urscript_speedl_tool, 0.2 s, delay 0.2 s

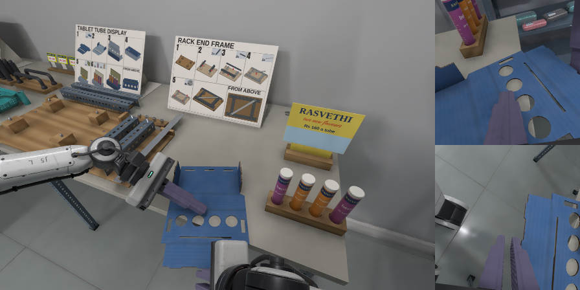R -30 476 117, -34 89 31, 1 -32 95, 10. L -43 454 267, 80 57 -19, -30 10 -95, 0. Base. Camera 474, 0 67 75, 100 0 0

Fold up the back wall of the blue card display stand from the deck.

speedl(in_tool([0.000, 0.000, 0.000, 0.00, 0.00, 0.00]), a=5) # right
rq_move(234) # right
speedl(in_tool([-0.008, 0.002, -0.001, 0.01, 0.02, -0.02]), a=5) # left
rq_move(255) # left
set_base([0.000, 0.000, 0.00])
